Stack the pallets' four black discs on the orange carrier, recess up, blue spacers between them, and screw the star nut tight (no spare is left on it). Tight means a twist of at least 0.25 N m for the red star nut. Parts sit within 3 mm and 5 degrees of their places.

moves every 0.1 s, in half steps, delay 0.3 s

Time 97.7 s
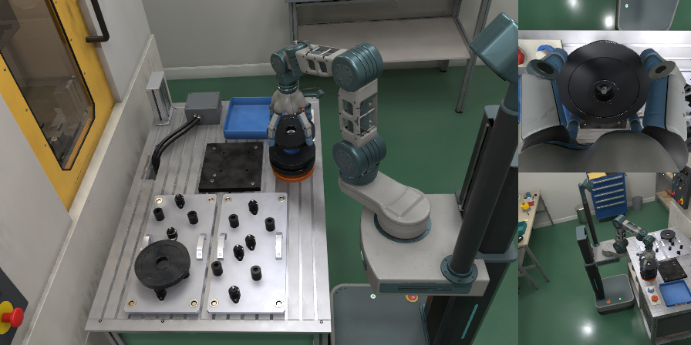C545 R505757555500600500426500433153t500412657i587500659m500585658r414500658e548667502

R501506499t499540504i447496502m497446500r559496499
R501506499i447496502m496446500r559496499
R501506499i447496502m496446500r559496499
R500506500i447496502m496446500r559496499
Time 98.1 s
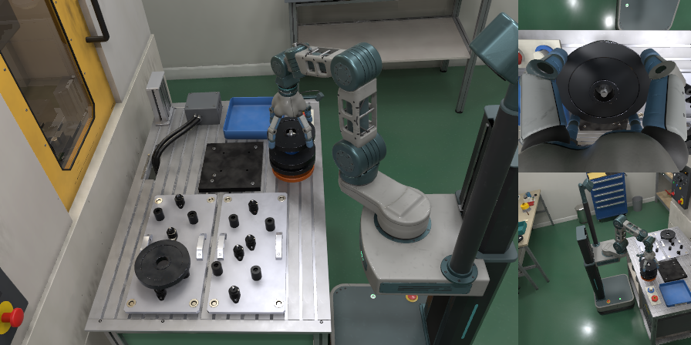C545 R505759555500600500426500433153t500412657i587500659m500585658r414500658e547667503

R500506500i447496502m496446500r559496499
R499504499i447496502m496446500r559496499
R499504499t499541504i447496502m496446500r559496499
R500504500t499541504i447496502m496446500r559496499
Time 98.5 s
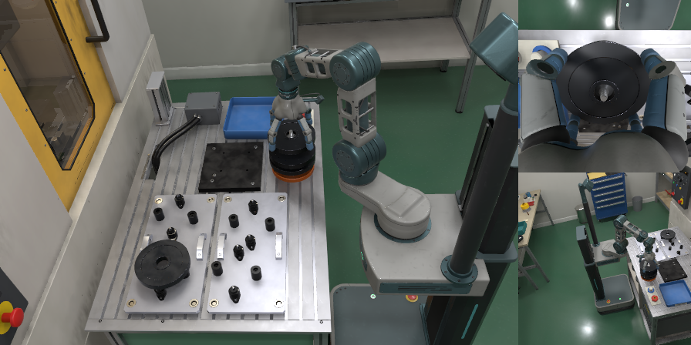C545 R505762555500600500426500433153t500412657i587500659m500585658r414500658e547667503

R501506499t499541504i447496502m496446500r559496499
R501506499t499541504i447496502m496446500r559496499
R501506499t499541504i447496502m496446500r558496499
R500504500t499541504i447496502m496446500r559496499
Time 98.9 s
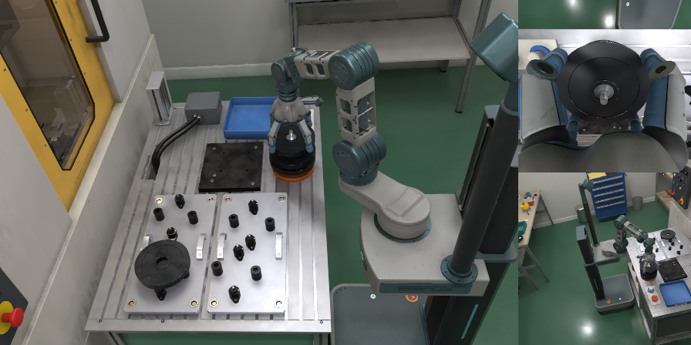C545 R505764555500600500426500433153t500412657i587500659m500585658r414500658e546667504

R500504500t499541504i447496502m496446500r559496499
R500504500t499541504i447496502m496446500r558496500
R501506499t499541504i447496502m496446500r558496500
R501504499t499541504i448496502m496446500r558496499
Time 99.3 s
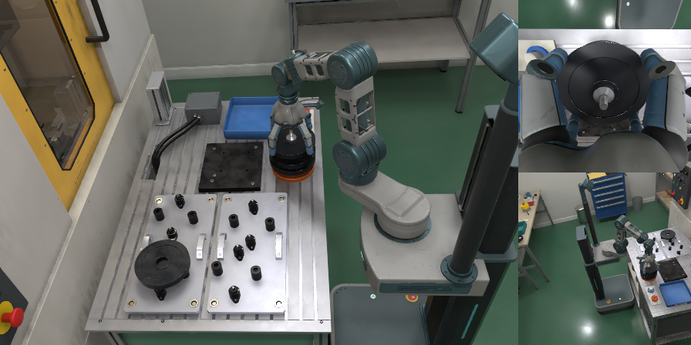C545 R505767555500600500426500433153t500412657i587500659m500585658r414500658e545668505

R500500500t499541504i448496502m496446500r558496499
Rt499541504i448496502m496446500r559496499
R500496500t499541504i448496502m496446500r558496499
R500498500t499541504i448496502m496446500r558496499
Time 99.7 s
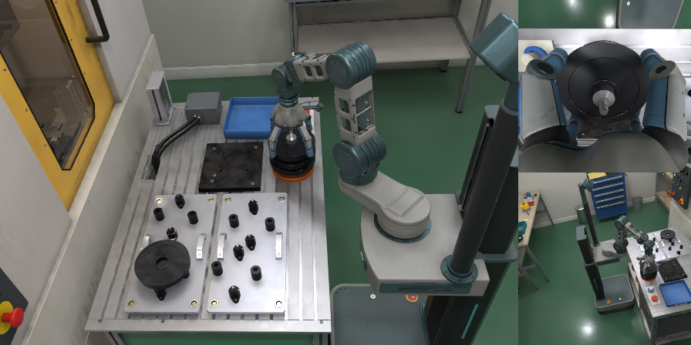C545 R505769555500600500426500433153t500412657i587500659m500585658r414500658e545668506

Rt499541504i448495502m496446500r558496499
R500498500t499541504i448495502m496446500r558496499
Rt499541504i448495502m496447500r558496499
R499498499t499541504i448495502m496447500r558496499
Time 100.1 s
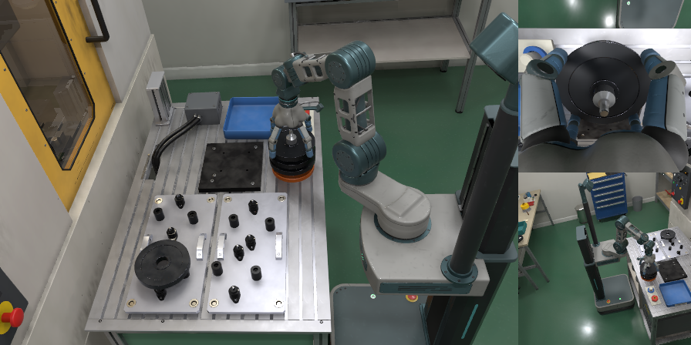C545 R505770555500600500426500433153t500412657i587500659m500585658r414500658e544668507

Rt499541504i448495502m496447500r558496499
R501496499t499541504i448495502m496447500r558496499
R501498499t499541504i448495502m496447500r558495499
Rt499541504i448495502m496447500r558495500
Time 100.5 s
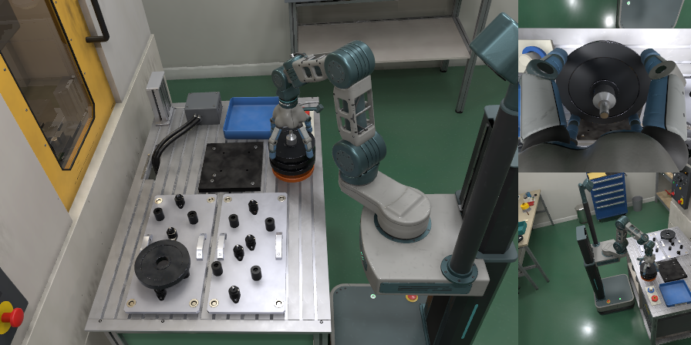C545 R505770555500600500426500433153t500412657i587500659m500585658r414500658e544668507

R501500499t499541504i448495502m496447500r558495500
R500502500i448495502m496447500r558495499
R500494500i448495502m496447500r558495499
Ri448495502m496447500r558495499
Ri448495502m496447500r558495499
Ri448495502m496447500r558495499
Ri449495502m496447500r558495499
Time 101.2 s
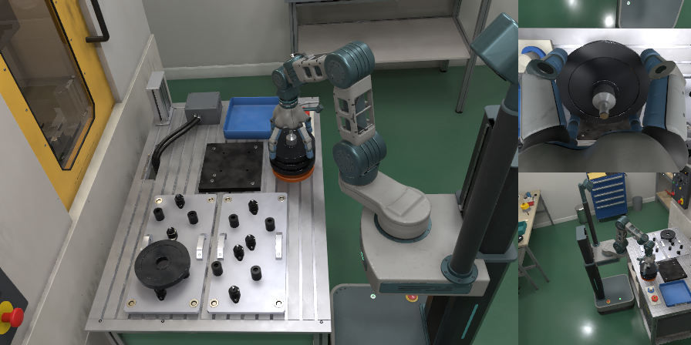C545 R505770555500600499426500433153t500412657i587500659m500585658r414500658e544668507

Ri449495502m496447500r558495499
R501500499t499527505i466497505m497465504r538497504
Rt500506502i492499502m499492502r509499502
Rt500499500i501500500m500502500r499500500
Rt500497500i503500500m500503500r497500500
Rt500494500i506500499m500507500r494500500
Rt500494500i507500498m500507499r494500500
Rt500497500i504500499
hold
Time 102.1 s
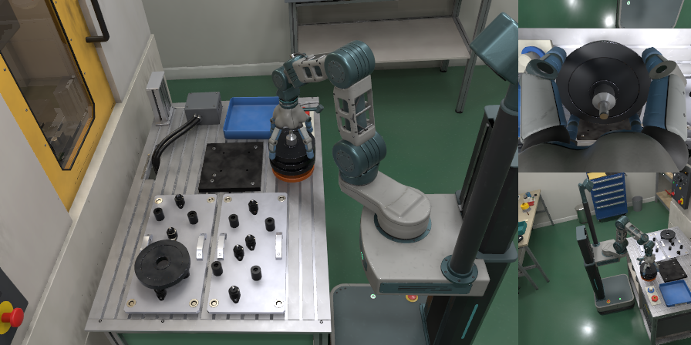C545 R505770555500600500426500433160t500409657i590500658m500588658r411500657e544668507

Rt500501500
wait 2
R500494500
R500488500
R500478500
R500468500t500503501i497500501m500498501r503500501
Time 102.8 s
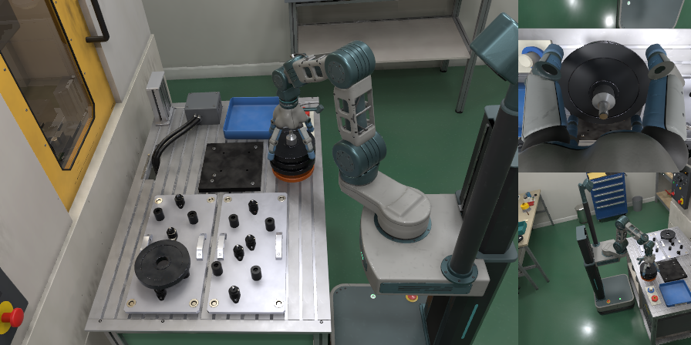C545 R505770555500600500426500433160t500405657i595500657m500594657r405500657e544668507

R503458503t500508503i489500504m500489504r511500504
R503450508t500506500i494500500m500495500r506500500
R506448520m500497499
R507452533t500502499i499500498m500500498r500500498
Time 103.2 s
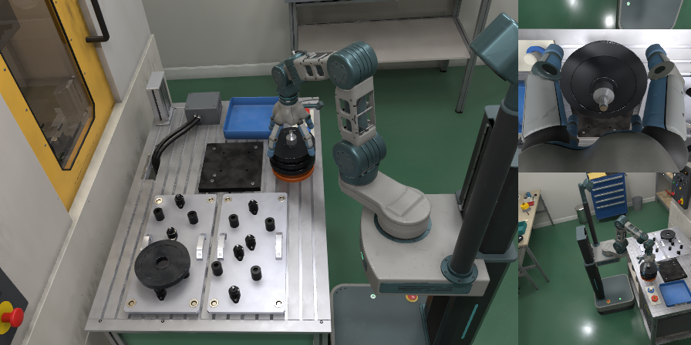C545 R505766555500600500426500433160t500405657i595500657m500594657r405500657e546668505

R513462544t500504500i497500499m500497499r502500499
R517472551t500505500i495500500m500496500r504500500
R517484557t500505500i495500500m500496500r504500500
R517496559t500504500i495500500m500496500r504500500
